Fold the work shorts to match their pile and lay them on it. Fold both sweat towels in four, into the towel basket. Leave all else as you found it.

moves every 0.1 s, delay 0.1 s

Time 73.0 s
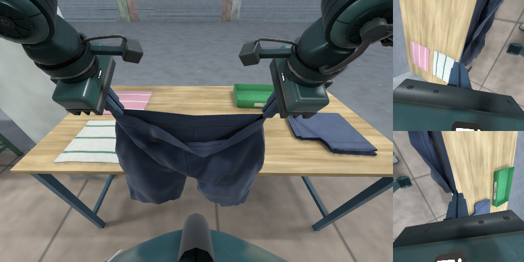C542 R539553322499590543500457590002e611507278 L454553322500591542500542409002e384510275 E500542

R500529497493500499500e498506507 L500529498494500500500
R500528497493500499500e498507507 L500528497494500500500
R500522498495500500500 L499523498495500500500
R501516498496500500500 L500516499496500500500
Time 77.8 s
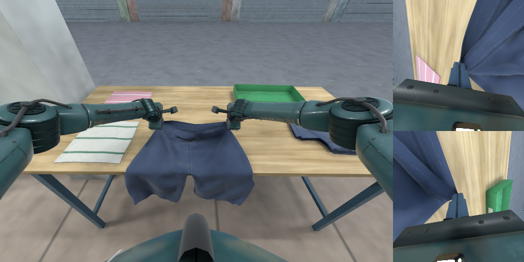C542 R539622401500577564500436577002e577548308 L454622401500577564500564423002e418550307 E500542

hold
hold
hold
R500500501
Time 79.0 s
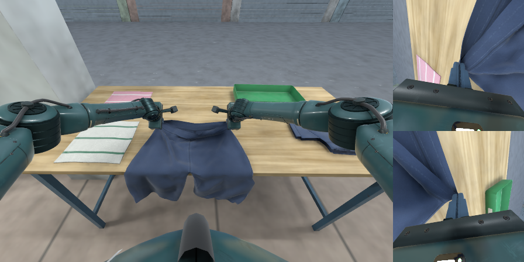C542 R539622401500577564500436577002e577549309 L454622401500577564500564423002e418550307 E500542

hold
hold
hold
hold
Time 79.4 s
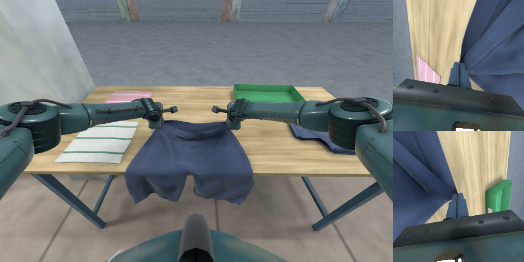C542 R539621401500577564500436577002e577549309 L454622401500577564500564423002e418550307 E500542

hold
hold
hold
hold
hold
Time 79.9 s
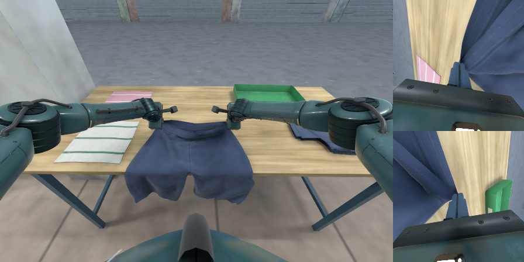C542 R539621401500577564500436577002e577549309 L454622401500577564500564423002e418550307 E500542

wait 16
B501500500
B507500500
B518499500
B531498500
B542498500
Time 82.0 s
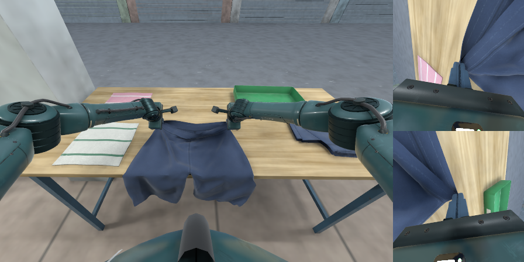C542 R539621401500576565500435576002e577549308 L454621401500577564500564423002e418550306 E500542

B553498500
B560498500
B564497499
L500501501 B565497499
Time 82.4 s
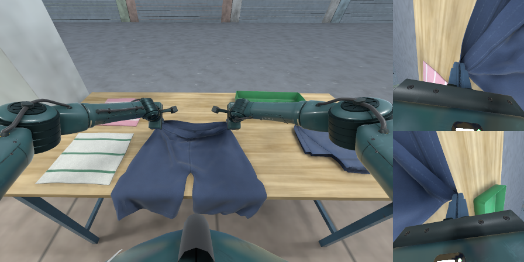C542 R539622401500577564500436577002e577549305 L454622401500577564500564423002e418550304 E500542

B566497500
B561498500
B555498500
B547498500
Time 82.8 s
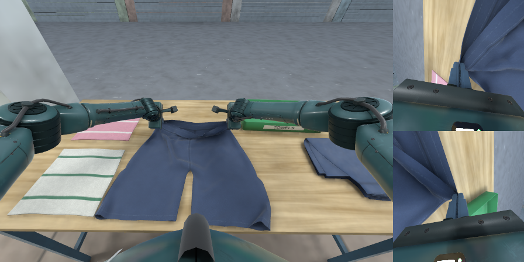C542 R539622401500577564500436577002e577549305 L454622401500577564500564423002e418550304 E500542

B536498500
B523499500
B511500500
hold
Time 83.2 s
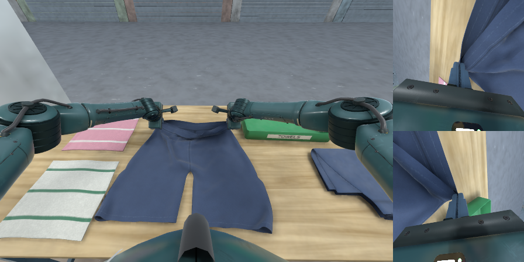C542 R539622401500577564500436577002e577549307 L454622401500577564500564423002e418550306 E500542

hold
hold
hold
hold
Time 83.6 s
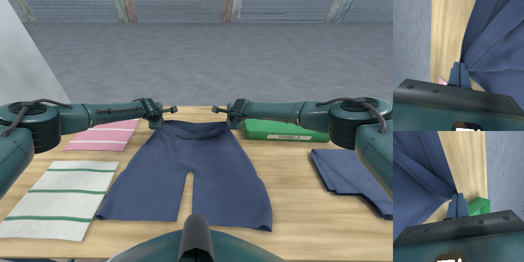C542 R539621401500576564500436576002e577549309 L454622401500577564500564423002e418550307 E500542

hold
R500503500 L500503500
R500506501 L500506501
R499511502 L500510502
R500513502 L500512503
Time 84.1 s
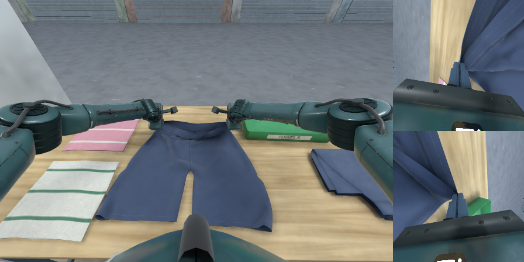C542 R539623401500576564500436576002e576549309 L454623401500577564500564423002e419551307 E500542

R500514503 L501514503
R500514503 L501514503
R499515502 L500514502
R499513502 L500513502
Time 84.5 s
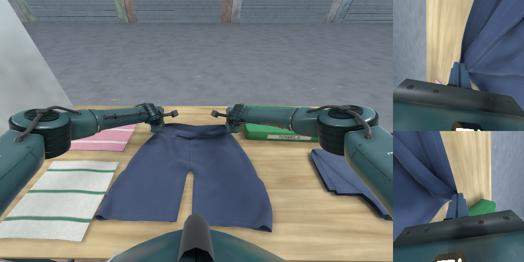C542 R539629402500577564500436577002e573554309 L454629402500577564500564423002e422555307 E500542

R499511502 L500511502
R500508502 L501508502
L501504501
hold
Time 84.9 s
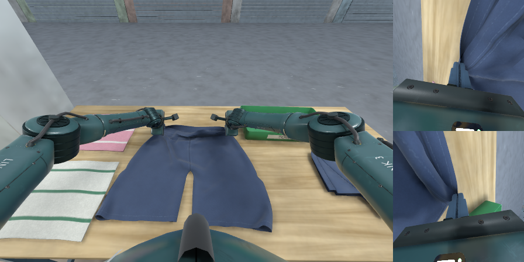C542 R539633403500577564500436577002e570557309 L454633403500577564500564423002e425559307 E500542

R500500500
hold
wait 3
R500500499 L499500499
hold
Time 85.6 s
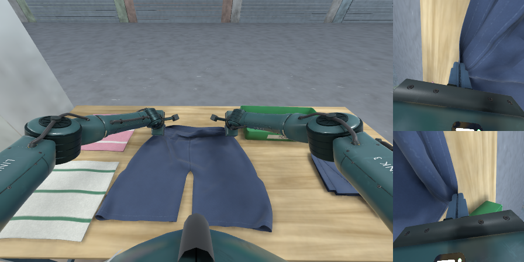C542 R539634403500576564500436576002e570558309 L454634403500577564500564423002e425559307 E500542

hold
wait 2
L500501500500500500510
L501501500500500500507
L501500500
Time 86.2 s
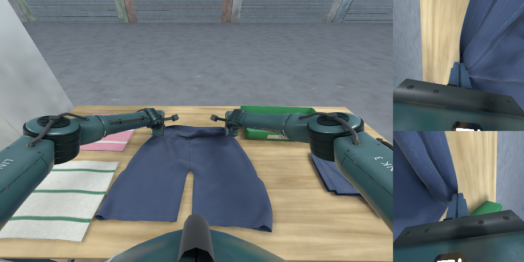C542 R539634403500576564500436576002e570557309 L454634403500577564500564423002e424559307 E500542

L500499500500500500497
hold
L500500500500500500505
R500501500 L500500501500500500518
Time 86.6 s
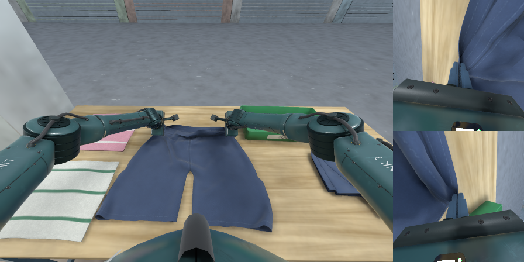C542 R539634403500576564500436576002e570557309 L454633403500577564500564423003e424559307 E500542

L498496501
L496489502500500500514
L491480502
L487474500500500500504
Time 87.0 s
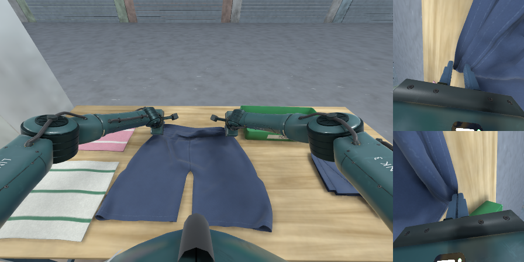C542 R539634403500576564500436576002e570557309 L453631403500577564500564423030e423558307 E500542

L482469495498499499500e475476496
L481467490496498498503e473473494
L480466486496497498500
L480466483496497497503
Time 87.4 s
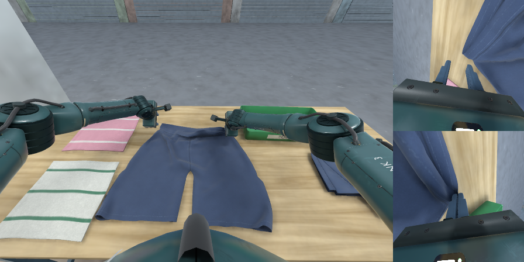C542 R539634403500576564500436576002e570557309 L447619402500578562502562422037e414549306 E500542

L481468479495497497500
L482470476495497497500
L484473471494496498500
L486476467492495498500
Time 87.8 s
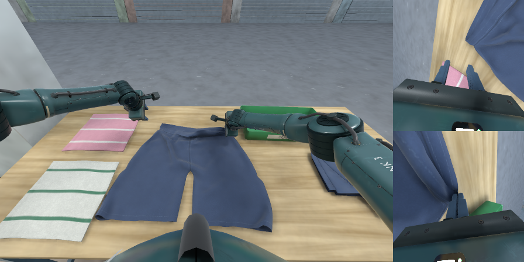C542 R539634403500576564500436576002e570557309 L439605393501582558508558419040e401540300 E500542

L489478464490495498500e479482483
R500500500 L490480462490495498500e481482483
L490481461490495498500
L490481460490494498500
